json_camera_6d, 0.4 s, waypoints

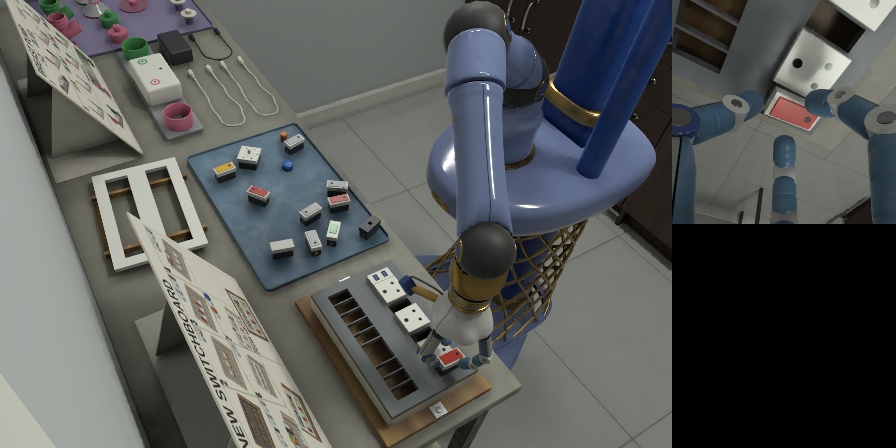R 178 204 950, -5 68 73, 87 -33 36, 35, tips 0 -25 147, 22 13 146, -22 13 147. Base. Camera 927, 5 -67 -74
{"arm": {"position": [0.178, 0.204, 0.950], "rotation": [-0.490, -0.656, 0.574, 0.871, -0.331, 0.364], "gripper": 0.035, "thumb": [0.000, -0.025, 0.147], "index": [0.022, 0.013, 0.146], "middle": [-0.022, 0.013, 0.147]}, "base": [0.000, 0.000, 0.000]}

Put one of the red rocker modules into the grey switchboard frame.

{"arm": {"position": [0.184, 0.199, 0.949], "rotation": [-0.489, -0.663, 0.567, 0.871, -0.336, 0.359], "gripper": 0.034, "thumb": [0.000, -0.023, 0.147], "index": [0.020, 0.012, 0.146], "middle": [-0.020, 0.012, 0.147]}, "base": [0.000, 0.000, 0.000]}
